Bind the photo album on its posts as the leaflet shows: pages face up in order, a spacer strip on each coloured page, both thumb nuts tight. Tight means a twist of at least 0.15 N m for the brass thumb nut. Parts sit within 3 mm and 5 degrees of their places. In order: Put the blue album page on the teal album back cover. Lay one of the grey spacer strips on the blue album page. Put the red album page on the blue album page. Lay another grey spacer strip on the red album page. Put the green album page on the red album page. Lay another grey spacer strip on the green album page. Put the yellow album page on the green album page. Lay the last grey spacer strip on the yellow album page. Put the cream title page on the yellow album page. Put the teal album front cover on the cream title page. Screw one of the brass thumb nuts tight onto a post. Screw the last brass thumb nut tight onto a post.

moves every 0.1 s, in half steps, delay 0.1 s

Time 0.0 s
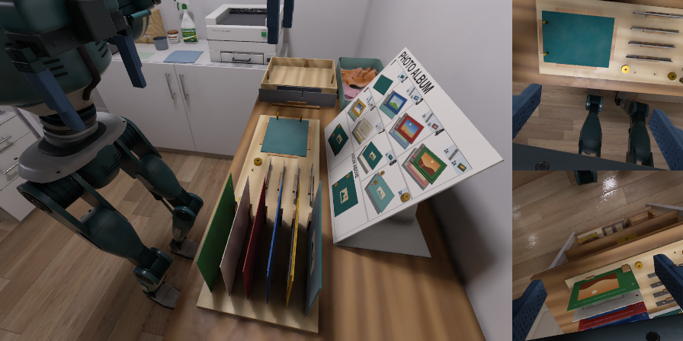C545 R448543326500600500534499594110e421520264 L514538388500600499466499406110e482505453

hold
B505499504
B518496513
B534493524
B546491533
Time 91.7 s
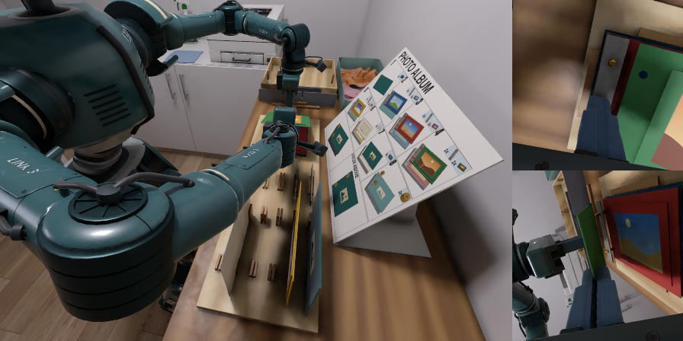C545 R519589383518537591493593464002e471544272 L527605423500600499479499402000e479550481

L500512502
L500510502
L502506500
L502506500
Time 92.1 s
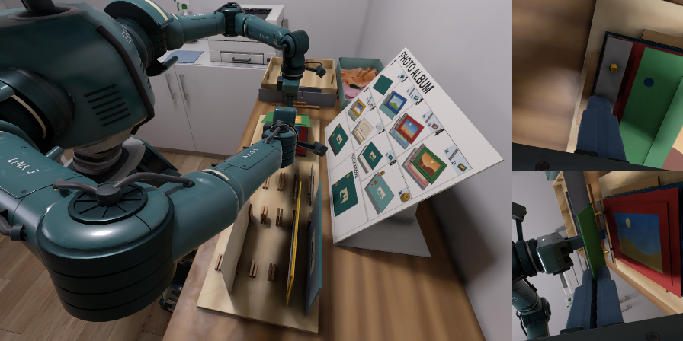C545 R519589383518537591493593464002e471544272 L527608423500600499479499402000e478551481

hold
L504506501
L504508501
hold
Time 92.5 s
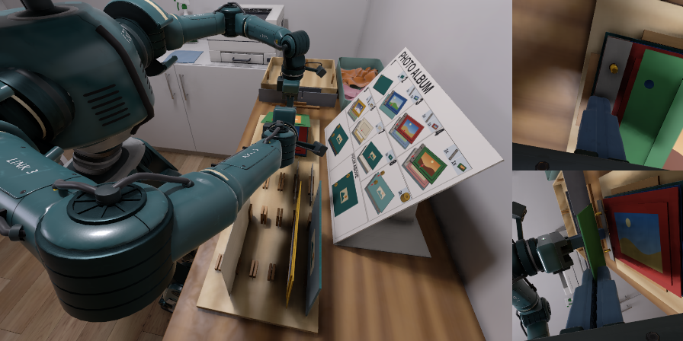C545 R519589383519537591493593464002e471544272 L528608423500600499479499402000e479551481

L500502500
hold
hold
L500486500
L498470500500498500514
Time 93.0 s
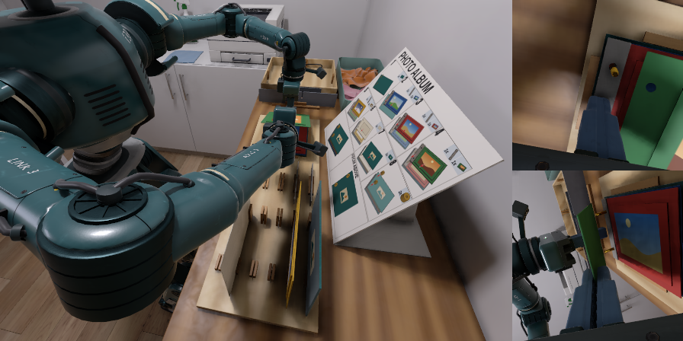C545 R519589383518537591493593464002e471544272 L528609423500600499479499402000e479551480

L496448497500500500508
L495432493500500500538
L488424484
L479428476500500502539
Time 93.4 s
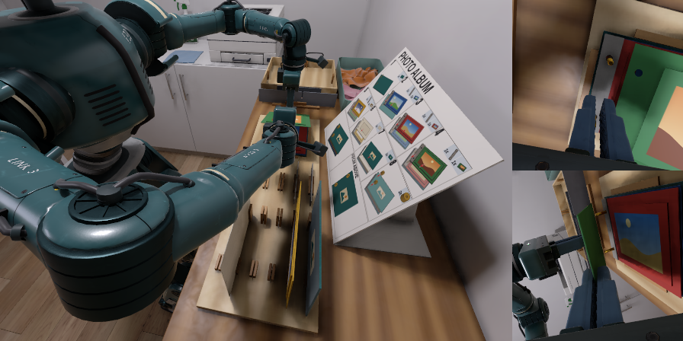C545 R519589383518537591493593464002e471544272 L527599422500600499479499402011e479549481

Re500500502 L479444480e507476495
L484464487
L491484494
hold
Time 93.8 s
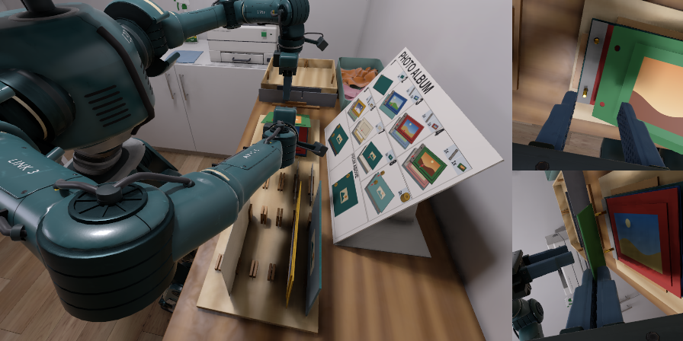C545 R519589383518536591493593464002e471544272 L523587419500600499479499402047e480544480

hold
hold
R501500508
R501500516
R503502519
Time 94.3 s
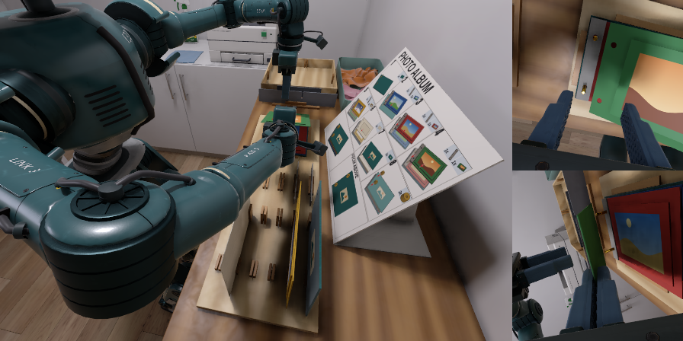C545 R519589384518537591493593464002e471544273 L523587418500600499479499402050e480544479

R505504517
R505504519
R505504519
R504506515
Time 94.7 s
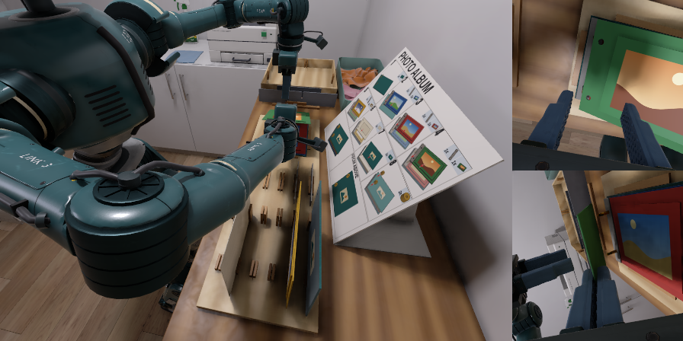C545 R520590388518537591493593464002e473544276 L523587418499600499479499402050e480544479

R503506509
R499504504
R500502502
hold
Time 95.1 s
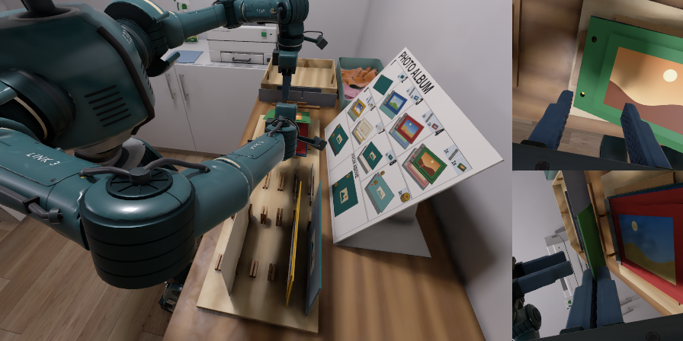C545 R520591390519536591493593464002e474545278 L523587418499600499479499402050e480544479

hold
R498502498
hold
R500506498
R500510500
R500512500
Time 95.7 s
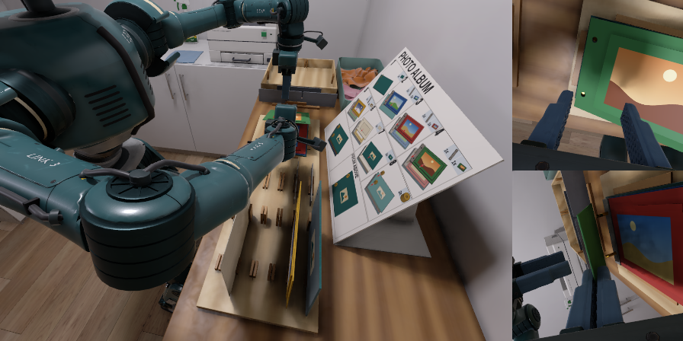C545 R520592389519537591493593464002e474546278 L523587418500600499479499402050e480544479

R500512500
R500514500498500500500
R500514502
hold
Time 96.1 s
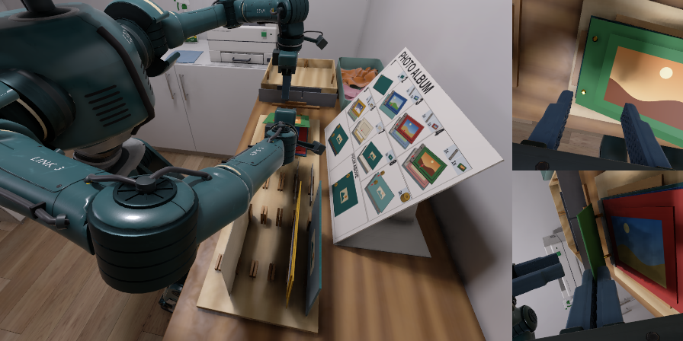C545 R520595389518537591493593464002e474548278 L523587418499600499479499402050e480544479

hold
R500500500
hold
R500500500500500500522
hold
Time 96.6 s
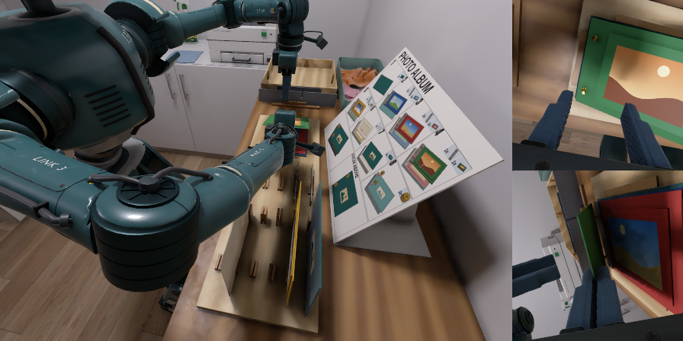C545 R520596390519537591493593463002e474548279 L523587418500600499479499402050e480544479

hold
hold
hold
hold
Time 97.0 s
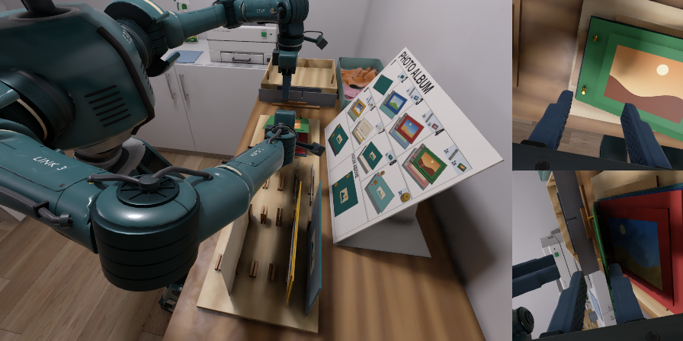C545 R520596390519537591493593463024e474548279 L523587418499600499479499402050e480544479

R500502500498500502514
R500512500487500504500
R500524498475500504526
R499530494469500505500
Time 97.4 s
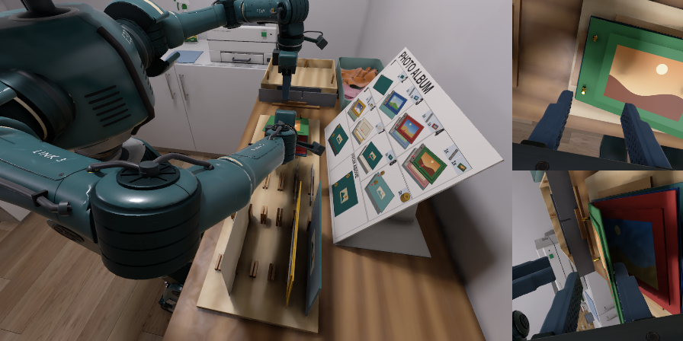C545 R520597390518543588491590458038e475545280 L523587418499600499479499402050e480544479

R498530488468500507500
R497526483473500506500
R497522481477500502500
R497520481483500503500
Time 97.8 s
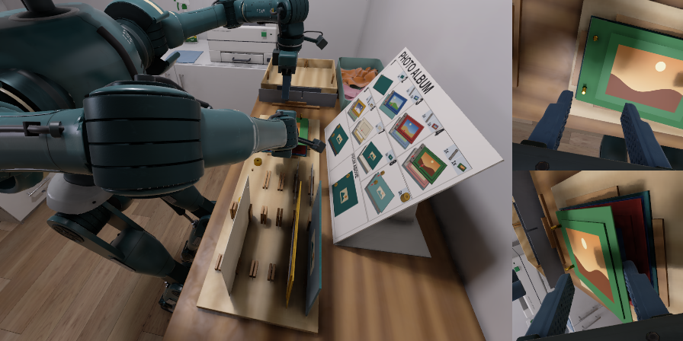C545 R519603387516561578488579440050e476531289 L523587418499600499479499402050e480544479

R495516481489500502500
R494502477494500501500
R494486473494498499494
R500476474489490492500 L500498500
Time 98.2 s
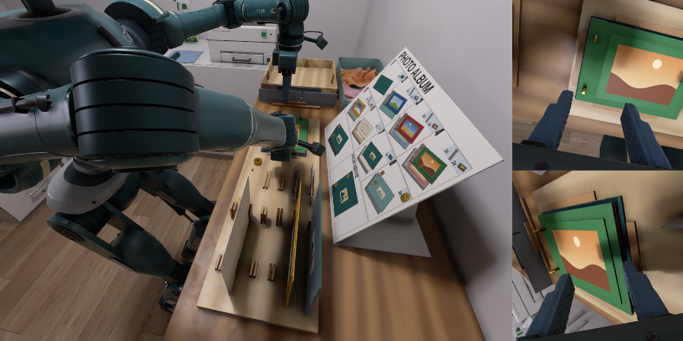C545 R518605382515567573487574434050e476526291 L523587418499600499479499402050e480544479

R506472475480482487485
R510466473471472481500
R515462470463464478493
R513470470463456478500
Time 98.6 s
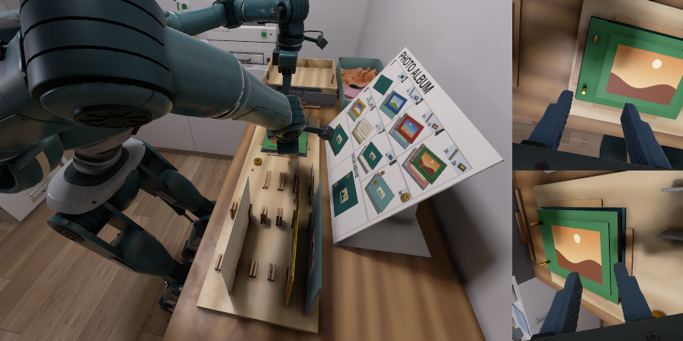C545 R520599376512577563506563422030e473516293 L523587418499600499479499402050e480544479

R509484471465448480500
R506498477466444483500
R507506481468442485495
R507512483470440487500e516522525
